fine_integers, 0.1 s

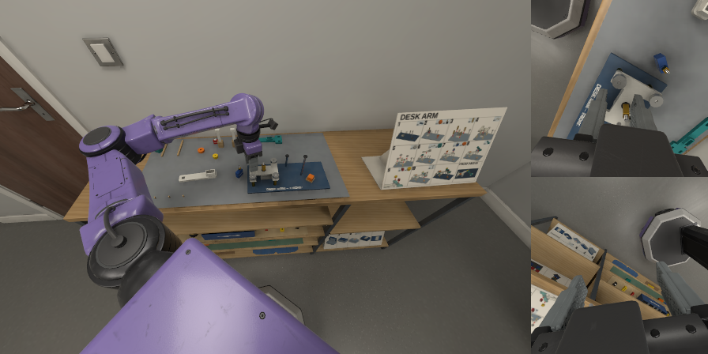R 391 -335 301, 0 0 -100, -99 10 0, 94. L 441 321 148, 0 0 -100, 55 83 0, 33. Base. Head 34 52. Camera 113 42 614, 52 34 -78, 56 -83 0
39072,-33523,30135,21010,-23343,16,9400,44075,32090,14824,-9022,-30085,9,3328,0,0,0,5892,9013

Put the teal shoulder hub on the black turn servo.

39072,-33509,30142,21011,-23344,14,9400,44087,32096,14811,-9016,-30069,8,3328,410,0,17,5888,9012
